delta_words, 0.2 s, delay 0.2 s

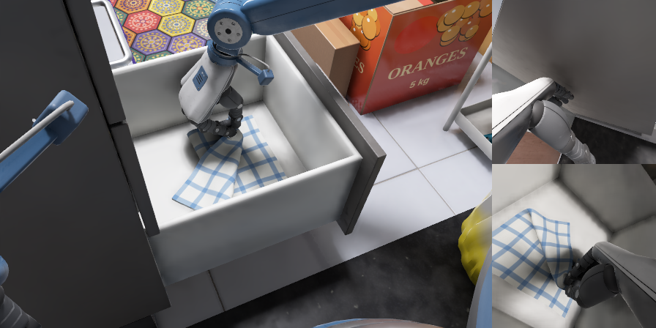R -27 729 651, 34 91 24, -84 41 -35, 0, tips 22 51 176, 34 69 178, 9 68 176, -14 61 79, -31 59 72. L -244 382 126, 0 100 0, 93 0 -37, 136, tips 21 16 175, 30 -149 177, 6 -149 178, -18 -150 173, -40 -147 146. Camera 911, 1 80 60, 100 -2 0

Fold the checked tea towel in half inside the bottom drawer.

R right 6 away 3 open 15t500493500i500517500m500521501r500495511l502496508 L right 0
